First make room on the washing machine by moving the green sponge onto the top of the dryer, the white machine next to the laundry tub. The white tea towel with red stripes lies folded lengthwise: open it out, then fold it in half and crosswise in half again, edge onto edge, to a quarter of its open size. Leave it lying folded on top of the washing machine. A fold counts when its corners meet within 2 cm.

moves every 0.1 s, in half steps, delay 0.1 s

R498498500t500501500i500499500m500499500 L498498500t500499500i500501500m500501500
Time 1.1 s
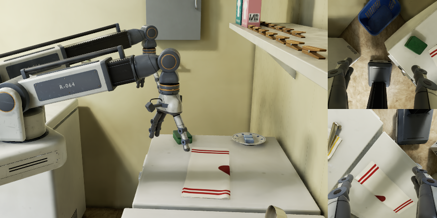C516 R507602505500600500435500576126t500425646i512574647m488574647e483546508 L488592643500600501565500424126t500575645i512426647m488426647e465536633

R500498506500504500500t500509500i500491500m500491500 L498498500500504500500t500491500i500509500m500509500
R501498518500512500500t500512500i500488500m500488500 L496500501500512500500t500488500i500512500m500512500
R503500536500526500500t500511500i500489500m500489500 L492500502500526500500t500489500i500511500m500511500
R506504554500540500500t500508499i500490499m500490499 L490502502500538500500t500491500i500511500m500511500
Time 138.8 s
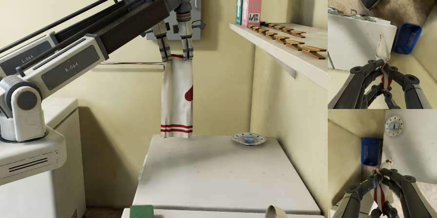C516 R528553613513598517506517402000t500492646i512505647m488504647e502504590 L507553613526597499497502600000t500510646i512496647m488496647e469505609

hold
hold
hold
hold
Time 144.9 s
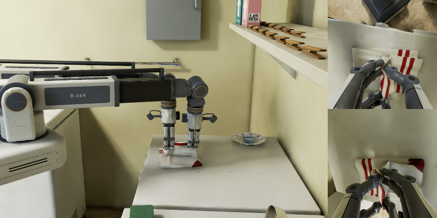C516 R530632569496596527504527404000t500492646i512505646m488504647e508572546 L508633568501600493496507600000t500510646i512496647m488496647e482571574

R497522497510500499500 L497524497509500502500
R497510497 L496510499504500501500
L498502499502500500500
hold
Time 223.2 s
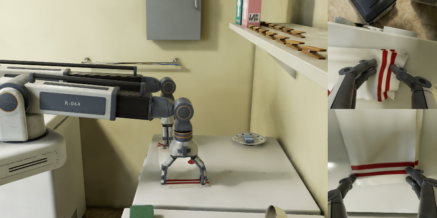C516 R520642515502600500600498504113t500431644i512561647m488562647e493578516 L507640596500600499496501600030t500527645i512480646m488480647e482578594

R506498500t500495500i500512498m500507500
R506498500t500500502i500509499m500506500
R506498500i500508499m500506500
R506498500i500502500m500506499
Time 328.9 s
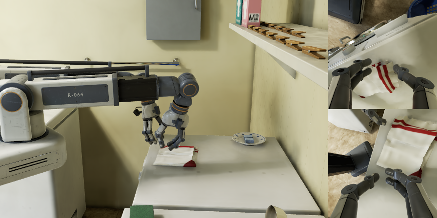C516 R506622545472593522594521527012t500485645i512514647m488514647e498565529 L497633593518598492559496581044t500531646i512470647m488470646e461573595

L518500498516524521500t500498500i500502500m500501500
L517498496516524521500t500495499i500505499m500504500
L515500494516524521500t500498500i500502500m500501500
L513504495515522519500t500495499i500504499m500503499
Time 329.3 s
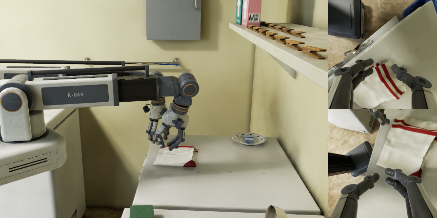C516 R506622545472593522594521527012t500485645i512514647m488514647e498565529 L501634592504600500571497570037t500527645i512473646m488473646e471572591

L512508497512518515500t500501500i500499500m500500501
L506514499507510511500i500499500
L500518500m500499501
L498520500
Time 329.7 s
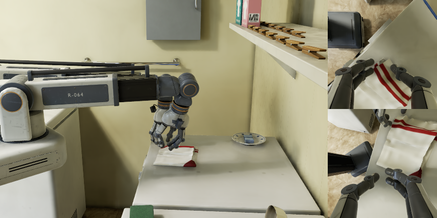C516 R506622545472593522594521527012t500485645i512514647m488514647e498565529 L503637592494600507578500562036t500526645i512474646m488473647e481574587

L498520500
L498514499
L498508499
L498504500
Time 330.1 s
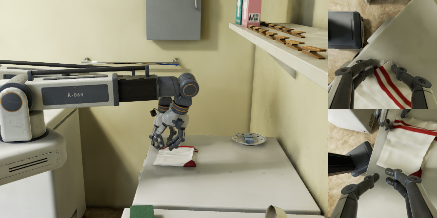C516 R506622545472593522594521527012t500485645i512514647m488514647e498565528 L503640592494600507578500562036t500527645i512474646m488474647e481578587

hold
hold
R498498500 L498504500498500500500t500501501
L498504500497500503500
L496504501497494503500
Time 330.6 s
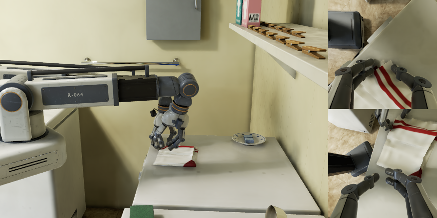C516 R506622545472593522594521527012t500485645i512514647m488514647e498565528 L503640592494600506578501562036t500527645i512474646m488474646e481578587

L494504501499488502500
L492506502500484502500t500497500i500502500m500503500
L492506502500484500500t500493498i500505499m500506498
L490506501498482500500t500492498i500506499m500506498
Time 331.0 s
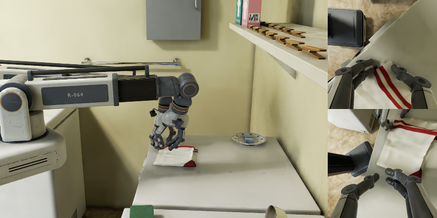C516 R506622545472593523594521527012t500485645i512514647m488514647e498565529 L502640592493600505574502567036t500527645i512474646m488474647e481578588

L492504500499482502500i500505499m500506499
L494502501500488502500m500503500
Lt500500501i500501500m500501501
Lt500502502
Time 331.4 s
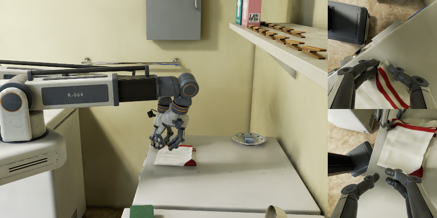C516 R506622545472593522594521527012t500485645i512514647m488514647e498565529 L501641592492600504566503575022t500519643i512479645m488480645e481579588

Li500499501m500499501
hold
L499498502
L499494502
L498490500t500502501
L499484502498500499500
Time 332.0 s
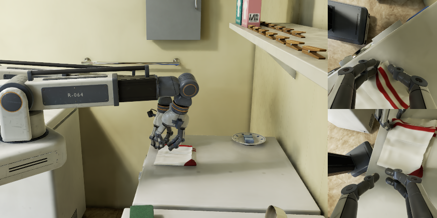C516 R506622545472593522594521527012t500485645i512514647m488514647e498565529 L501640592492600504566503575024t500520645i512479646m488480646e481578588

L498478509492502492500t500506501i500496501m500495501
L499476519484504487500t500514501i500487501m500487501
L500476525479506481500t500519500i500482500m500481500
L503474528474506478500t500516500i500484500m500484500
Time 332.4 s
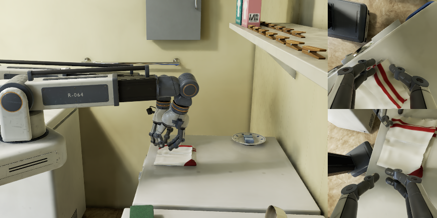C516 R506622545472593523594521527012t500485645i512514647m488514647e498565529 L501637594496600498567504574033t500526646i512475647m488475647e478575593

L502474531473508476500
L502474531474508478500
L501478527477506481500
L501482520482504484500
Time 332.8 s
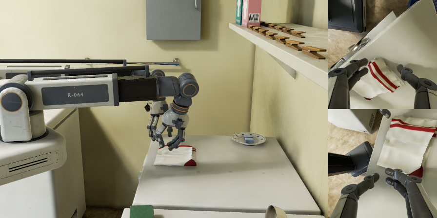C516 R506622545472593523594521527012t500485645i512514647m488514647e498565528 L502632599512597480572506569064t500541646i512460647m488460647e470572607

L499490511489502490500
L499494502
hold
hold
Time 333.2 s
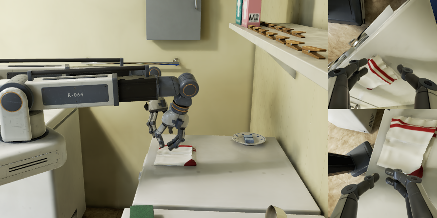C516 R506622545472593522594521527012t500485645i512514647m488514647e498565529 L503630602518594471574507567065t500542646i512459647m488460647e467572613

L496498507495500497500
L494500516491498496500
L490502527484496494500
L488502534479496491500
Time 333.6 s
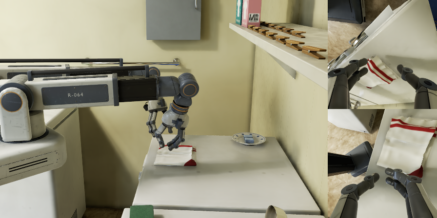C516 R506622545472593522594521527012t500485645i512514647m488514647e498565529 L502630604520592467573508568065t500542646i512459647m488460647e466573616

L485502539474494488500
L485502539472494488500
L485502539472496488500
L487502538475496490500
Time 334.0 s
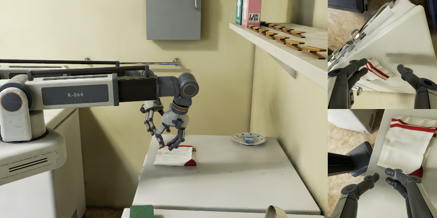C516 R506622545472593522594521527012t500485645i512514647m488514647e498565528 L500631611528583452572515568065t500542646i512459647m488460647e460578629

L489502530482496492500
L490500519488496495500
L494498510493498498500
hold
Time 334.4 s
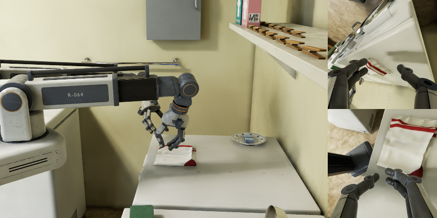C516 R506622545472593522594521527012t500485645i512514647m488514647e498565529 L498632617534575443571520568065t500542646i512459647m488460647e455583640

hold
hold
R490508511 L500500485508502498500
R481520523 L502502468514506497500
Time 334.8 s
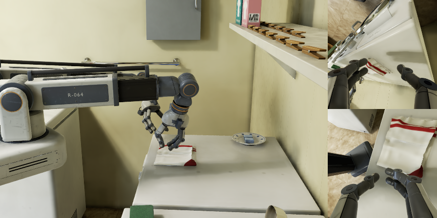C516 R505623546472593522594522527012t500485645i512514647m488514647e497566529 L499632616534575444571519568065t500542646i512459647m488460647e455583639

R470534536 L505502447521508495500
R464544546 L507504436529510493500
R461548551 L507506430531512492500
R465546548 L508504434529510493500
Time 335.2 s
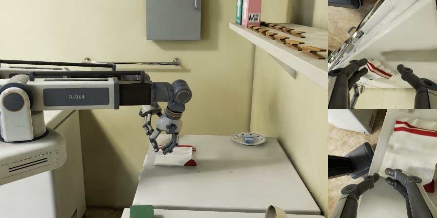C516 R500631553472593522594522527012t500485645i512514647m488514647e493571534 L500633606534582454576505565065t500542646i512459647m488460647e456581628

R474536536 L506502451523508494500
R483526521 L503500470513504495500
R490516509 L499500488505502497500
R495512503
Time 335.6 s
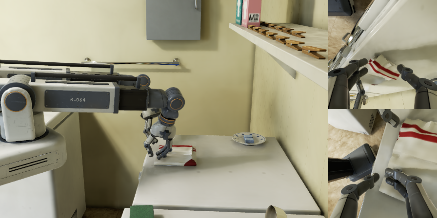C516 R495638560472593522594522527012t500485645i512514647m488514647e488578540 L502634597535586464579494562065t500542646i512459647m488460647e456580613

R498506500 L498498499
R500504500
hold
R498500499
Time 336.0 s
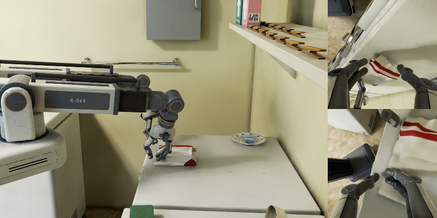C516 R495640560472593522594521527011t500485645i512514647m488513646e487579540 L501635597535587464579493561065t500542646i512459647m488460647e456580612

hold
hold
Rm500502501 L505504495
L512510489
L516514490
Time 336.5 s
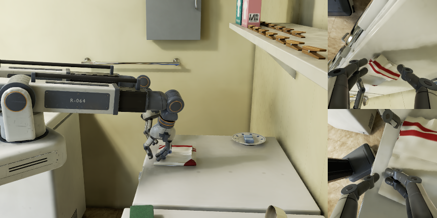C516 R495640560472593522594521527011t500485645i512514647m488513646e487579540 L502636596535587464579493561065t500542646i512459647m488460647e456580612

L519512493
Rm500503501 L518510498
Rm500503502 L516506498
L508506500
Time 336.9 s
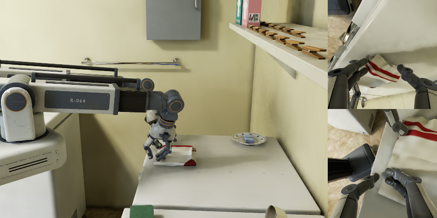C516 R495640560472593522594521527011t500485645i512514647m488513646e487579540 L506638595535587464579493561065t500542646i512459647m488460647e460583611

L503506503
L500506508
Rm500503501 L502504514i500501500
L501504518
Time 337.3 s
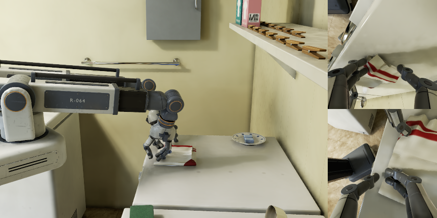C516 R495640560472593523594521527011t500485645i512514647m488513647e487579540 L508639596535586464579494561066t500542646i512457646m488460647e462583612

L501504520502500500500i500503500
L503504520i500504500
L503504520
Rm500504501 L502504516i500505500
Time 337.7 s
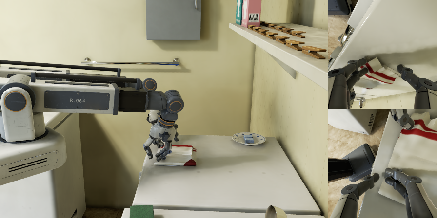C516 R495640560472593523594521527012t500485645i512514647m488514647e487579540 L508639599534587464579495562066t500542646i512457646m488460647e463583614

L501504512
Li500506501
hold
Li500506501
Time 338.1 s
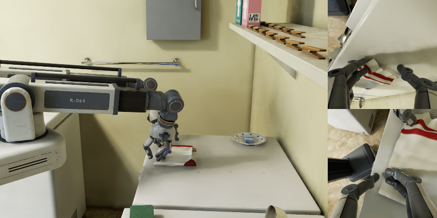C516 R495640560472593523594521527012t500485645i512514647m488514646e487579540 L508639601534587464579495562066t500542646i512458647m488460647e463583616

hold
Li500507500
L499500502
L499494502i500508500
L495486503
Rm500504502 L486480502i500500501
L480476501i500496500
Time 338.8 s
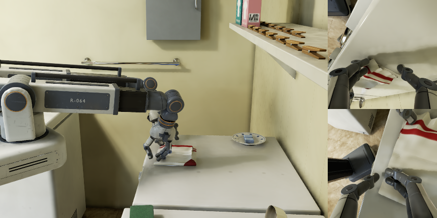C516 R495640560472593522594521527012t500485645i512514647m488514646e487579540 L508637601535587464579494561062t500542646i512465647m488460647e462582616

L478476502i500495500
L480480503
L484488502
hold
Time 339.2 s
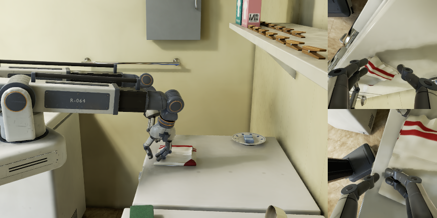C516 R495640560472593522594521527012t500485645i512514647m488514646e487579540 L504634601535587464579493561064t500542646i512460647m488460647e459579616

hold
hold
hold
R498496500 L496494507
R498490500 L492490518
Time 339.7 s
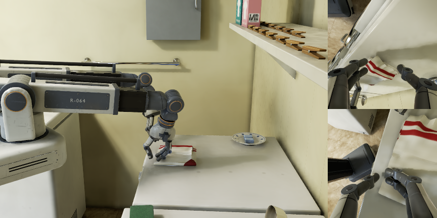C516 R495640560472593522594521527012t500485645i512514647m488514647e487579540 L503633602535587464579494561065t500542646i512460647m488460647e458578617

R498480500m500504502 L490484534
R498472500m500502501 L489480544
R499468504500498498500m500498499 L485476553498500500500
R501472512499496496500t500499500i500501500 L478474559494498501500
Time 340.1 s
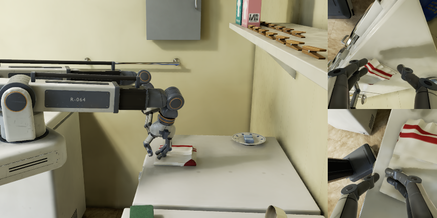C516 R495636560472593522594521527014t500485645i512514647m488518648e487577540 L502631608535587464579494561065t500542646i512460647m488460647e456577622

R508478531498494492500 L469474572486494503500
R512482547497490488500m500499499 L459472583479492505500
R513486561494488485500 L451470591473490507500
R514488564493486481500 L449470593471490507500
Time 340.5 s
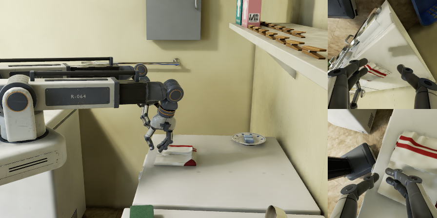C516 R496632566476595520593517531013t500484645i512515647m488515647e487572546 L496626622534584458577501564065t500542646i512460647m488460647e452574637

R514492571495486481500 L454474586472492505500
R511494576495484481500 L460478572476492504500
R509496584493484479500 L474484544484496504500
R506500589493484479500 L486492520
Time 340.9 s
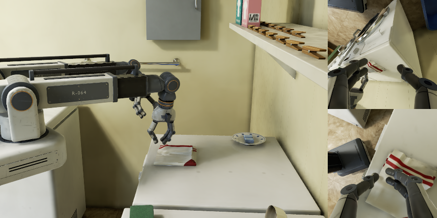C516 R500631581487598513591506541014t500484645i512515647m488515647e485570561 L486621640534576444572517568065t500542646i512460647m488460647e444574659

R502502574496488483500 L497496505498500500500
R501500551499492488500
R498498525500496494500
hold
